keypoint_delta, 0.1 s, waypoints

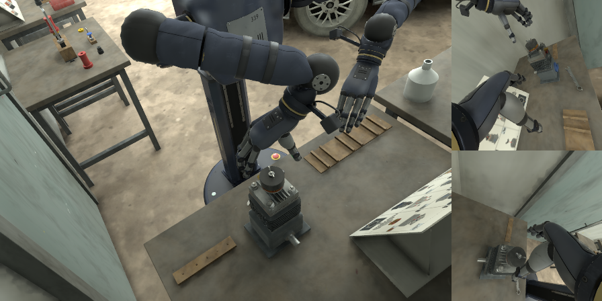R 7 577 466, 0 100 0, -97 0 -23, 96, tips 15 -12 123, 21 106 124, 4 107 126, -13 106 121, -28 104 102. L 215 647 667, -14 98 -13, 49 18 85, 96, tips 15 14 122, 21 -109 123, 4 -109 124, -13 -109 121, -28 -107 100. Base. Camera 894, -12 74 66, 99 16 0

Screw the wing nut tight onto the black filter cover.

R498489487487500531511500469t500501500i500500500m500500500r501500500l500499501 L500500500500499500501500500t500500500i500500500r500500500l500499500 B500500500
